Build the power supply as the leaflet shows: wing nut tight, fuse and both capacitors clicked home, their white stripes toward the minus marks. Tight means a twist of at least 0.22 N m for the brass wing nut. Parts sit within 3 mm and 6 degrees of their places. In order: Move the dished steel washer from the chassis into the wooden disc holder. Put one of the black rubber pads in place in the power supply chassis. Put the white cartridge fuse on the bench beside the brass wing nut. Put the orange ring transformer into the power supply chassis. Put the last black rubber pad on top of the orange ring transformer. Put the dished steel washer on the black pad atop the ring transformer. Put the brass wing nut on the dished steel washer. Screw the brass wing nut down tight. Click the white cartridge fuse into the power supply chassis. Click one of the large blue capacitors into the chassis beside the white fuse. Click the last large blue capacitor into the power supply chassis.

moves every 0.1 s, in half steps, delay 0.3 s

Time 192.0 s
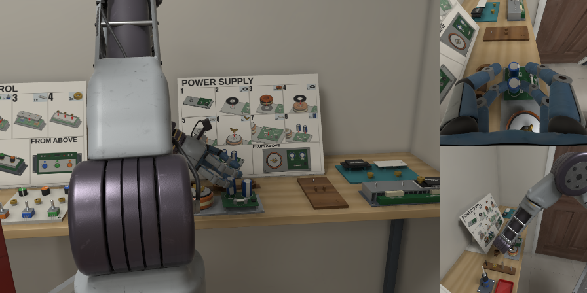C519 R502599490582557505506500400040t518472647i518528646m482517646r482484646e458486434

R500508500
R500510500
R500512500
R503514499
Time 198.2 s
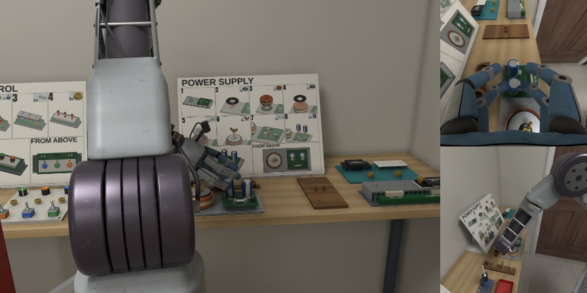C519 R501600490582557505506500400040t518472647i518528646m482517645r482484645e458487434

R500506500
hold
hold
R501502503
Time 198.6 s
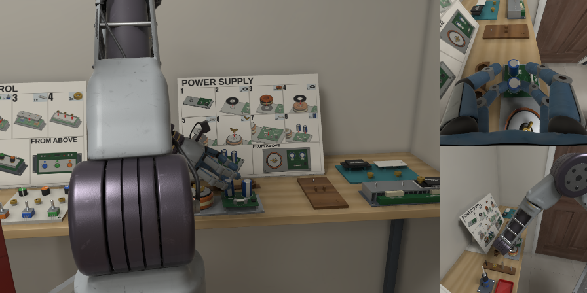C519 R501600490582557505506500400040t518472647i518528646m482517645r482484645e458487434

hold
R499504502
R500506500
hold
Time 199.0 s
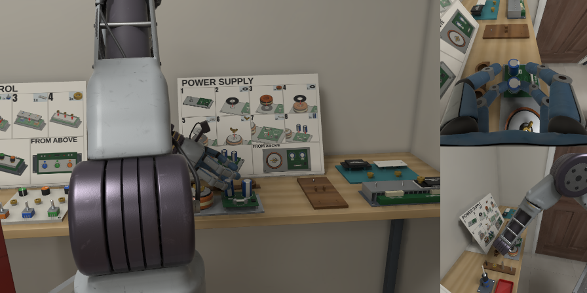C519 R501600490582557505506500400040t518472647i518528646m482517645r482484645e458487434

R502506501
R500504504
R502504504
R502504501
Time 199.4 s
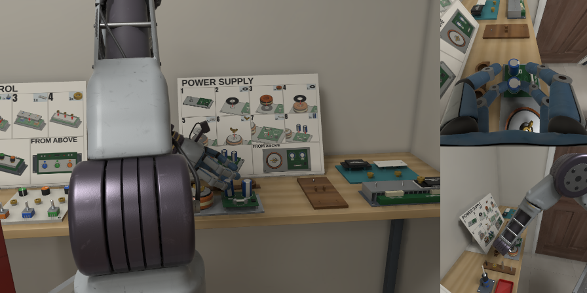C519 R501600490582557505506500400040t518472647i518528646m482517645r482484645e458487434

hold
hold
R502506501
hold
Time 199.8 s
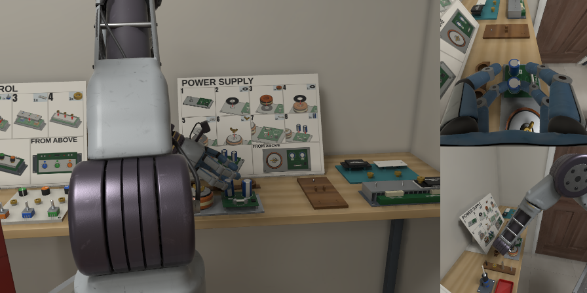C519 R501600490582557505506500400040t518472647i518528646m482517645r482484645e458487435

R502502504
hold
R502504501
hold
R500506500
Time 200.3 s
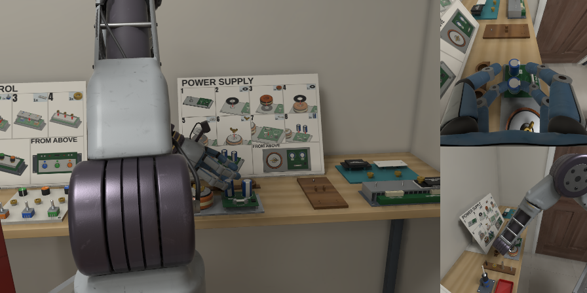C519 R501600490582557505506500400040t518472647i518528646m482517645r482484645e458487435

hold
R501506503
R504502505
R503502502
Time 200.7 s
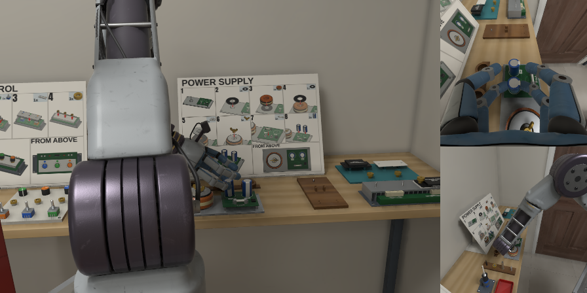C519 R501600490582557505506500400040t518472647i518528646m482517645r482484645e458487435

R501504498
R500506500
hold
R502506501
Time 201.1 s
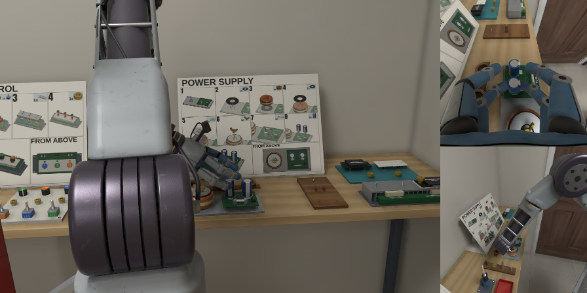C519 R501600490582557505506500400040t518472647i518528646m482517645r482484645e458487435

R503504502
R503502502
R502504501
hold
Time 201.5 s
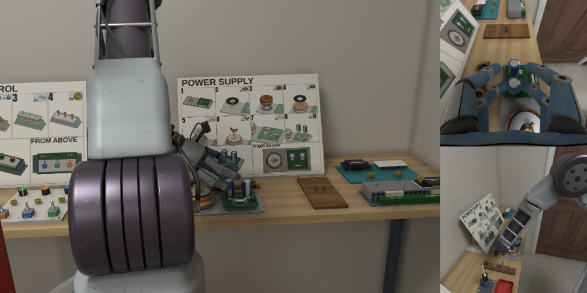C519 R501600490582557505506500400040t518472647i518528646m482517645r482484645e458487435

hold
R503506499
hold
R503502502
